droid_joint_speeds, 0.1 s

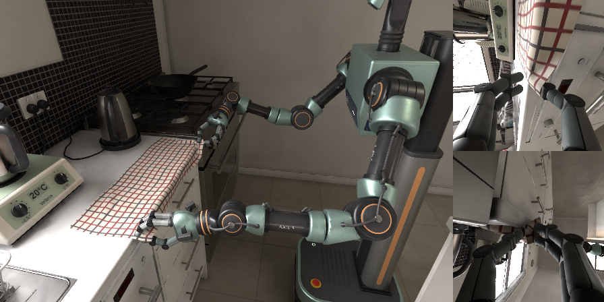R joints 37 -12 70 44 -77 -161, 672 48 916, 33 82 -48, -94 29 -15, 17, tips 0 -18 146, 12 17 147, -12 17 147. L joints 9 44 82 24 -18 20, 675 559 907, 95 20 -24, -24 -5 -97, 17, tips 0 18 145, 12 -16 146, -12 -16 146. Torso joints 643. Camera 345 1008 1432, 20 -85 -49, -97 -22 -2

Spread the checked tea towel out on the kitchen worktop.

[0.00, 0.00, 0.00, 0.00, 0.00, 0.00, 0.85, 0.000, 0.000, 0.000, 0.000, -0.012, -0.006, 0.000, 0.000, 0.000, 0.00, 0.00, 0.00, 0.00, 0.00, 0.00, 0.85, 0.000, 0.000, 0.000, 0.000, 0.011, 0.001, 0.000, 0.000, 0.000, 0.000]
